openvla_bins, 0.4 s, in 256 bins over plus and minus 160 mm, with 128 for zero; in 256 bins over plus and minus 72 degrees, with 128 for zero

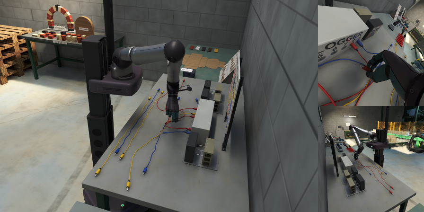R 93 82 1416, -5 86 51, 1 51 -86, 8, tips 15 35 124, 24 59 125, 6 56 125, -10 43 56, -22 42 51. Base. Camera 855, 5 -86 -51

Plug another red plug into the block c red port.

102 170 58 128 142 136 0 128 128 128 128 128 128 128 128 128 128 128 128 128 128 128 128 128 128
